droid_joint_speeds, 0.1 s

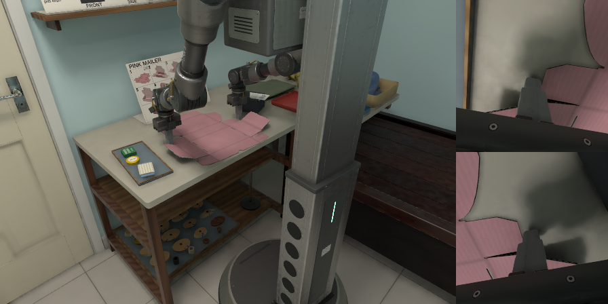R joints 26 -3 -7 49 -1 -74 6, 548 -202 21, 0 0 -100, 4 -100 0, 0. L joints 23 -2 -8 54 -4 -76 14, 534 193 22, 0 0 -100, 3 -100 0, 0. Torso joints 945. Base. Camera -576 684 676, 69 -50 -52, -60 -80 -3

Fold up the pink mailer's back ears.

[-0.03, 0.00, 0.00, 0.00, 0.00, 0.04, 0.00, 1.00, -0.02, 0.00, -0.01, -0.04, 0.01, 0.07, 0.00, 1.00, 0.000, 0.000, 0.000, 0.00]
